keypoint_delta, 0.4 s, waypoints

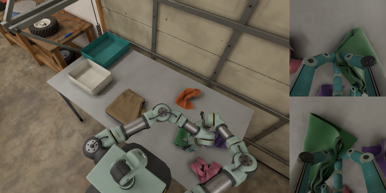R 346 1080 435, -20 98 9, 81 21 -54, 12, tips 0 -16 146, 10 7 143, -11 8 144. L 282 1078 333, -18 98 12, -81 -22 54, 9, tips 0 14 146, 9 -5 144, -10 -6 145. Base. Camera 1959, 0 83 56, 100 0 0

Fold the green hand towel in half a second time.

R500497501510502493492497505t500508497i495496498m506495497 L500497499506502496492498505t500493497i493504497m507504497 B500500500
